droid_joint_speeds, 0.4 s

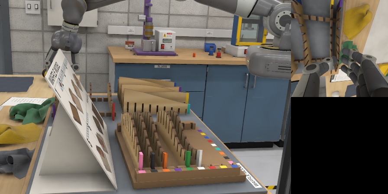R joints -2 68 28 44 -55 69 -16, 868 154 147, 27 -3 -96, 89 40 23, 11, tips 0 -18 175, 30 16 178, 0 16 178, -30 16 178. Torso joints 863. Base. Camera 275 1353 428, 19 -94 -27, -98 -21 5

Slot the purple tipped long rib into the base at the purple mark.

[-0.03, 0.15, -0.02, -0.27, 0.00, 0.07, -0.14, 0.93, 0.000, 0.000, 0.000, 0.000, 0.000, 0.000, 0.000, 0.000, 0.000, 0.000, 0.000, 0.000, 0.000, 0.000, 0.000, 0.000]
